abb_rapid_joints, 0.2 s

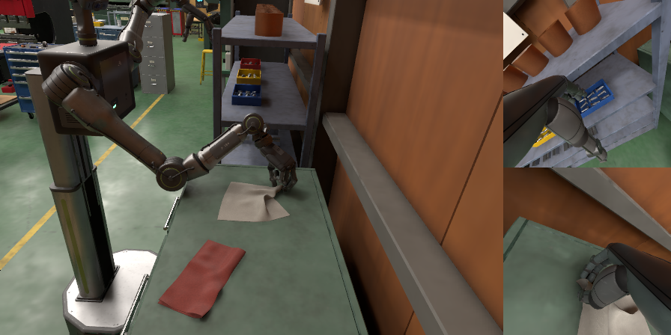R joints 45 9 85 -8 -97 30, 793 -257 1098, 0 0 -100, 91 -41 0, 24, tips 18 35 148, 28 76 150, 7 77 149, -11 48 78, -26 46 71. L joints 42 117 130 111 -78 48, 400 409 1497, 0 0 -100, -100 0 0, 114, tips 18 13 147, 25 -124 148, 5 -125 149, -15 -125 145, -33 -123 122. Torso joints 896. Camera 681 -1287 1707, 0 88 -47, 100 2 5
T_ROB_R: MoveAbsJ [45.3,9.4,85.2,-7.6,-97.1,29.8], vmax, fine, tool0;
T_ROB_R: g_MoveTo 23.9;
T_ROB_R: Set_thumb [17.8,34.9,148.3];
T_ROB_R: Set_index [28.0,76.2,149.7];
T_ROB_R: Set_middle [7.5,77.0,149.2];
T_ROB_R: Set_ring [-11.4,48.4,78.3];
T_ROB_R: Set_little [-25.6,46.5,71.1];
T_ROB_L: MoveAbsJ [42.2,117.5,129.7,111.2,-77.9,48.0], vmax, fine, tool0;
T_ROB_L: g_MoveTo 114.2;
T_ROB_L: Set_thumb [17.9,12.6,147.0];
T_ROB_L: Set_index [25.1,-124.1,148.4];
T_ROB_L: Set_middle [4.8,-124.5,149.1];
T_ROB_L: Set_ring [-14.9,-125.2,144.7];
T_ROB_L: Set_little [-33.4,-123.0,122.4];
Set_torso [896.0];

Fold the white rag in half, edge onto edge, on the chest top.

T_ROB_R: MoveAbsJ [45.0,9.7,85.7,-7.3,-97.3,29.7], vmax, fine, tool0;
T_ROB_R: g_MoveTo 14.6;
T_ROB_R: Set_thumb [17.8,39.7,148.3];
T_ROB_R: Set_index [28.1,69.2,149.7];
T_ROB_R: Set_middle [7.5,72.1,149.2];
T_ROB_R: Set_ring [-11.4,48.4,78.4];
T_ROB_R: Set_little [-25.3,46.9,70.9];
T_ROB_L: MoveAbsJ [42.2,117.4,129.7,111.1,-78.0,48.0], vmax, fine, tool0;
